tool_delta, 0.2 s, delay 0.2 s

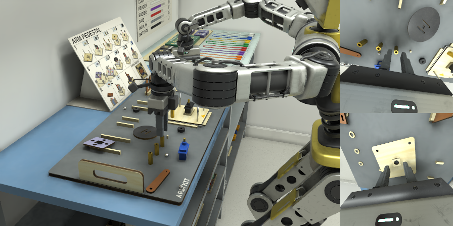R 83 525 1429, 12 99 -1, -99 12 2, 37. L -18 518 939, 0 100 0, 32 0 95, 25. Base. Camera 588, 0 44 90, 100 -1 0

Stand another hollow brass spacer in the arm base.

L499500524500500502500 B500500500
